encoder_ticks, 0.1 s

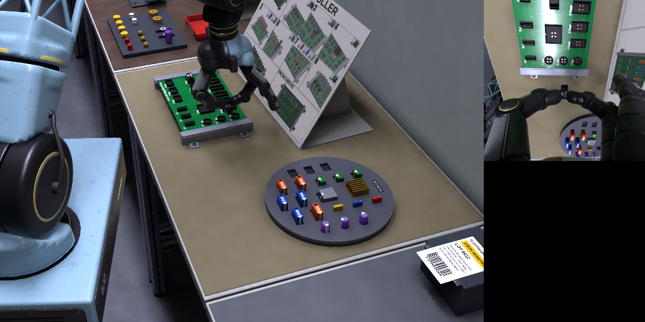R joints -74 38 -14 109 13 32 35, 354 563 96, 4 2 -100, 96 29 4, 7, tips 0 -17 158, 30 96 176, 0 14 160, -30 96 176. Torso joints 580. Camera 346 -684 919, 2 79 -62, 100 -3 0
1210,2478,1893,3293,2197,2416,2449,7,0,-17,158,30,96,176,0,14,160,-30,96,176,580

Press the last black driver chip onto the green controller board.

1173,2509,1894,3236,2201,2437,2486,0,0,-13,156,30,97,175,0,9,157,-30,96,176,580
